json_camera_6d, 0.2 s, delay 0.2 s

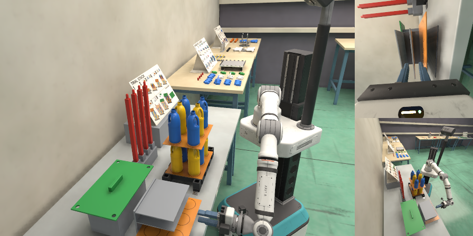R 91 376 1010, -94 -10 32, 5 90 43, 26. Base. Camera 868, -5 -90 -43
{"arm": {"position": [0.091, 0.376, 1.010], "rotation": [0.327, -0.421, 0.846, 0.049, 0.902, 0.430], "gripper": 0.026}, "base": [0.000, 0.000, 0.000]}

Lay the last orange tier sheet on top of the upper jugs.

{"arm": {"position": [0.093, 0.409, 1.026], "rotation": [0.327, -0.421, 0.846, 0.050, 0.902, 0.430], "gripper": 0.026}, "base": [0.000, 0.000, 0.000]}
